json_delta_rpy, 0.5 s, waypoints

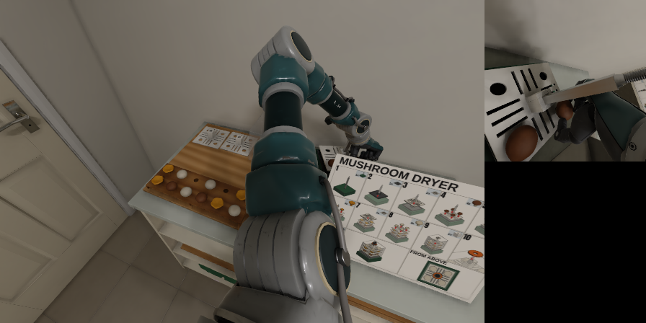R -138 -701 105, -17 17 -97, -67 -74 -1, 22, tips 17 21 106, 17 72 108, 6 44 66, -10 42 58, -21 40 53. Base. Head -68 45. Camera 81 -83 613, 27 -65 -71, -93 -37 0

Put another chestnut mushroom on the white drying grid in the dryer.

{"arm": {"position": {"x": 0.3, "y": -0.6, "z": -14.0}, "rotation": {"roll": -0.2, "pitch": 0.0, "yaw": -0.1}, "grip": 0.07, "thumb": {"thumb_x": 0.0, "thumb_y": 3.9, "thumb_z": -1.3}, "index": {"index_x": 0.6, "index_y": -4.3, "index_z": -1.3}, "middle": {"middle_x": 0.0, "middle_y": -0.2, "middle_z": -0.8}, "ring": {"ring_x": -0.1, "ring_y": 0.0, "ring_z": -0.1}, "little": {"little_x": 0.4, "little_y": 0.0, "little_z": 0.1}}, "base": {"forward": -0.1, "left": 0.0, "turn_left": 0.0}}
